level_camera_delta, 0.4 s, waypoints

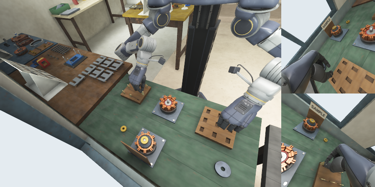R -85 519 448, 1 100 1, -66 1 -75, 0, tips 15 41 125, 16 54 125, 7 45 64, -10 42 57, -22 42 52. L 246 510 221, 0 100 0, 84 0 54, 5, tips 15 -33 124, 16 -61 125, 7 -44 74, -10 -40 66, -22 -39 60. Base. Camera 1441, -13 77 63, 99 17 0

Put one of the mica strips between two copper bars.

R584493475501515500500t501508497i501492497m500500500r500500500l501499500 L500500500500500500499t500500500i500500500m500500500r500500500l500500500 B500500500
